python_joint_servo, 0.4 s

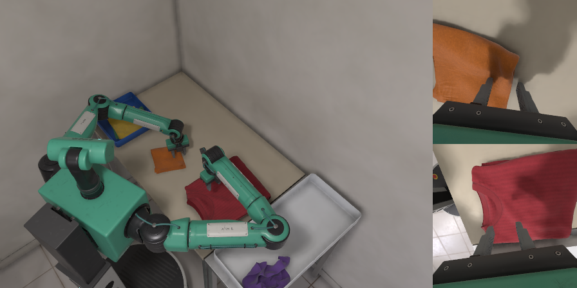R joints 92 61 -87 130 -86 93 -2, 435 -251 201, 0 1 -100, 95 -31 0, 43. L joints 82 23 -102 91 -98 75 -60, 591 66 18, 0 1 -100, 77 -63 0, 47. Torso joints 641. Base. Camera -252 -698 1543, 52 33 -79, 53 -85 0
right.servo_j([1.611, 1.064, -1.520, 2.272, -1.503, 1.618, -0.041])
right.gripper.move(0.043)
left.servo_j([1.437, 0.410, -1.782, 1.584, -1.707, 1.313, -1.051])
left.gripper.move(0.047)
torso.move(0.641)
base.move(0.000, 0.000, 0.000)

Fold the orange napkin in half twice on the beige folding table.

left.servo_j([1.427, 0.392, -1.786, 1.550, -1.688, 1.330, -1.069])
